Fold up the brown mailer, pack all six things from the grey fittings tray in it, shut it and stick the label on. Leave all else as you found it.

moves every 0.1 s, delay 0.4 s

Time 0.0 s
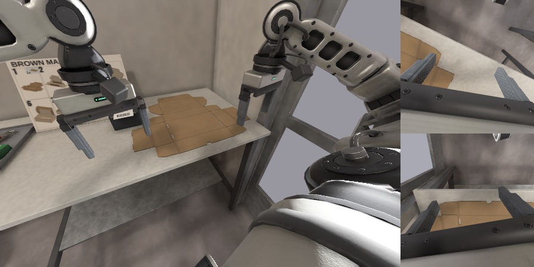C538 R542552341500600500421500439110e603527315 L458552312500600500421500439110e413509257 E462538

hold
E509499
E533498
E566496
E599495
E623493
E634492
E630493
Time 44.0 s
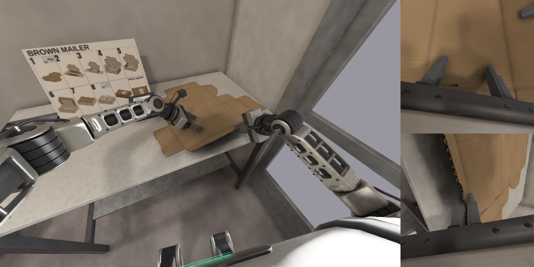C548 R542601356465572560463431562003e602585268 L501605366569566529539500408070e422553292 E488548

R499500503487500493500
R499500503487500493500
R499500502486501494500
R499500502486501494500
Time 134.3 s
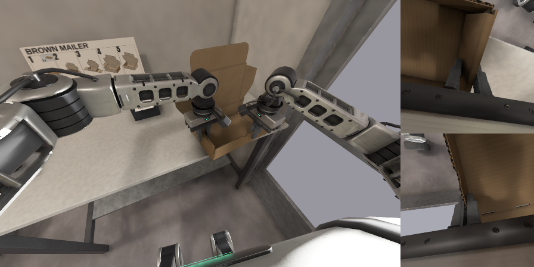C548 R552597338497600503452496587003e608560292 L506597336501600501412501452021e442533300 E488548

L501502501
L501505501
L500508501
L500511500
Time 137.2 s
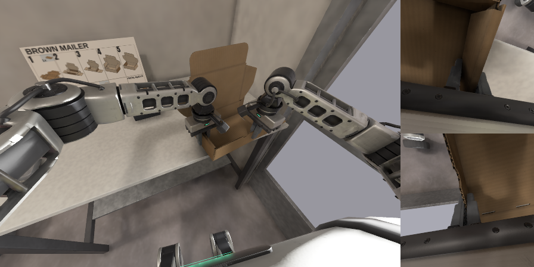C548 R553597338498600503452496588003e608561292 L506603336502600501412502453017e443537300 E488548

hold
L498502499499501502493
L498502499499501502493
L499502500500501502495
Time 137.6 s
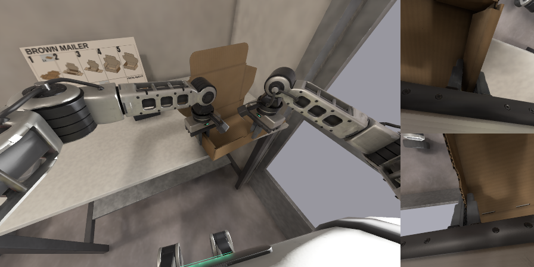C548 R553597338498600503452496588003e608561292 L505603336502600501412502453014e442537300 E488548

L499502500500501501495
L500502500500500501495
hold
L500501500
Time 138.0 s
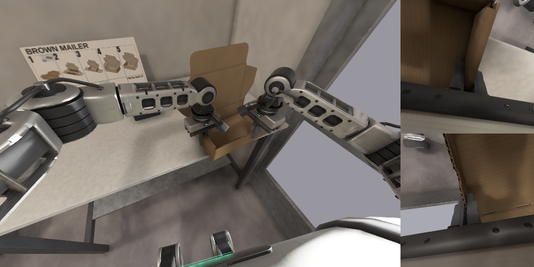C548 R553597338498600503452496588003e608560292 L505603336501600500412501453010e443537300 E488548

L500502500
L500503500
L500504500
L500506500
L500507500
L500508500
L500509500
hold
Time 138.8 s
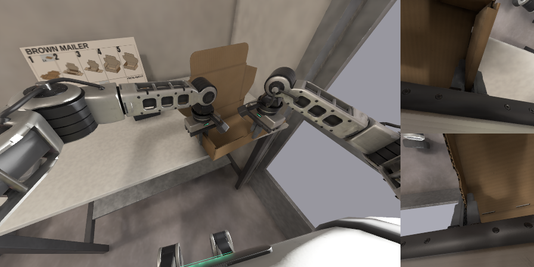C548 R553597338498600504452496588003e608561292 L505603336500600500412500452009e443537300 E488548

hold
hold
hold
hold
L500506500
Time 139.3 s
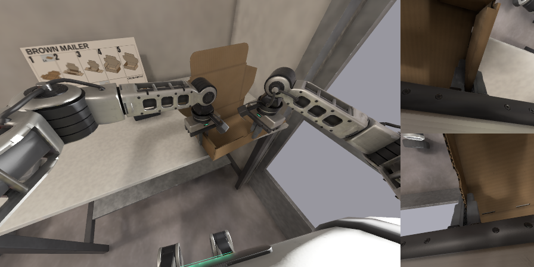C548 R553597338498600504452496588003e608561292 L505603336500600500412500452009e443537300 E488548

L500503500
L500501500e500496500
L500499500
L500498500
L500498500501501500514
L501498501501501500508
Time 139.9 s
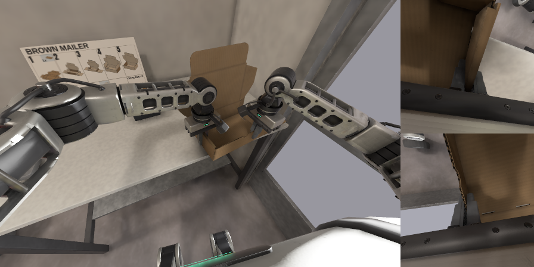C548 R553597338498600503452496588003e608560292 L505603336500600500412500452009e443537300 E488548

L501499501
hold
L500500500500500500509
hold
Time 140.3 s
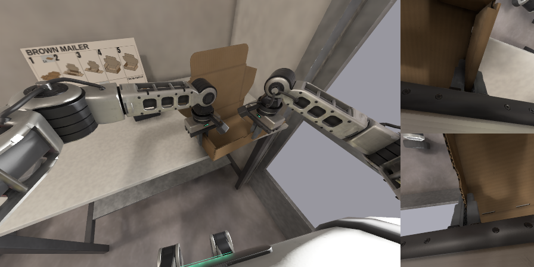C548 R553598338498600503452496588003e608561292 L505604336500600500412500453022e443537300 E488548

hold
hold
hold
hold
